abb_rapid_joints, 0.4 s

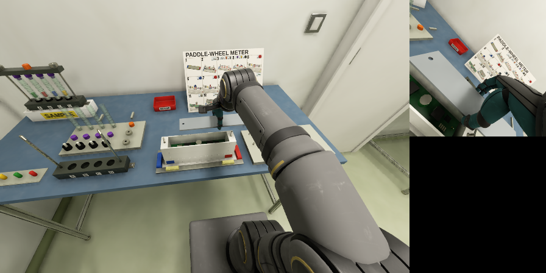R joints 4 -21 10 111 0 52 6, 415 56 178, 0 0 -100, 100 1 0, 53, tips 13 7 105, 19 73 106, 5 72 105. Torso joints 408. Base. Head -7 47. Camera 18 149 530, 68 -8 -73, -12 -99 0
MoveAbsJ [4.2,-20.6,10.4,111.1,-0.4,52.3,6.5], vmax, fine, tool0;
g_MoveTo 52.8;
Set_thumb [12.8,7.0,104.7];
Set_index [19.4,72.5,105.6];
Set_middle [4.9,72.3,105.2];
Set_torso [407.8];
Set_base [0.0,0.0,0.0];
Set_head [-6.8,47.1];

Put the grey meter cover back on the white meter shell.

MoveAbsJ [3.1,-22.7,21.8,113.1,-3.9,52.9,20.7], vmax, fine, tool0;
g_MoveTo 37.9;
Set_thumb [12.2,25.0,102.7];
Set_index [18.9,63.8,105.5];
Set_middle [5.5,62.8,104.4];
Set_base [0.0,-0.1,0.0];
